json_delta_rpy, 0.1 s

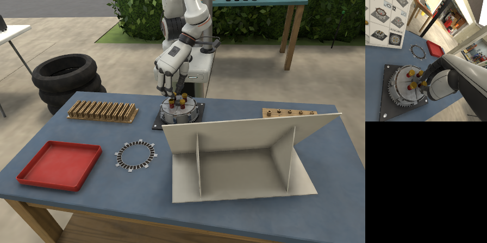R 503 87 104, -1 -10 -99, 81 -59 5, 11, tips 22 51 176, 34 83 178, 8 83 177, -14 61 80, -31 59 72. Base. Camera 1304 316 636, -75 -19 -64, -19 98 -7

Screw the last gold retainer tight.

{"arm": {"position": {"x": 0.5, "y": 0.1, "z": 0.0}, "rotation": {"roll": 0.0, "pitch": -0.1, "yaw": -10.8}, "grip": 0.00}}
